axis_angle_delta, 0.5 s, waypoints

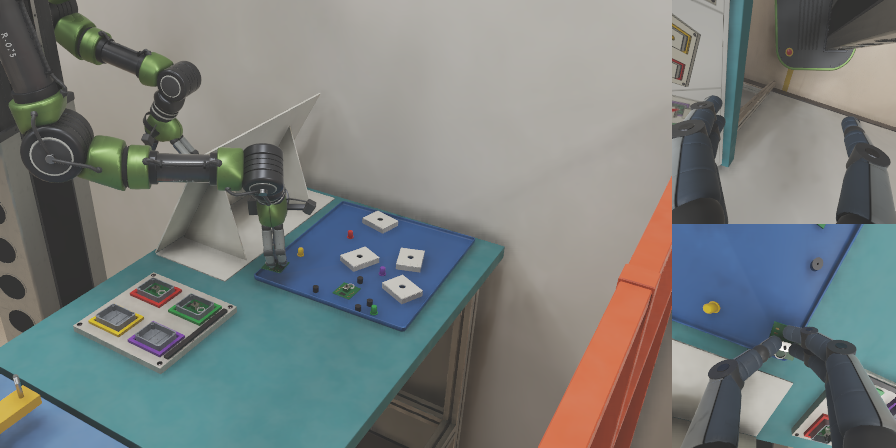R 441 -10 914, 7 -1 -100, 27 -96 3, 4, tips 0 -11 145, 12 8 146, -12 12 147. L 100 220 945, 12 -1 -99, -99 9 -12, 126, tips 0 75 145, 12 -74 147, -12 -74 147. Base. Camera 872 -1138 1695, -23 83 -50, 96 27 1

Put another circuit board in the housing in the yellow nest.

right position: -4.2 -11.6 2.2; rotation: -0.02 -0.07 1.00 35.9; gripper: 0.0; thumb: 0.0 0.3 0.0; index: 0.0 0.0 0.0; middle: 0.0 -0.4 -0.1
left position: 0.0 -0.1 0.0; rotation: 0.98 -0.21 0.05 0.1
base: 0.0 0.0 0.0
